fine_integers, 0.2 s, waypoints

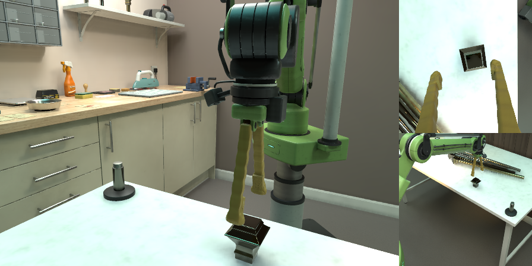R 598 748 119, 0 0 -100, -70 -71 0, 96. Camera 791 1127 332, -27 -93 -24, -96 27 1
59815,74778,11929,29028,-11955,-28,9600

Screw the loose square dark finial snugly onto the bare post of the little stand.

59028,73470,11431,29028,-11955,-32,9600
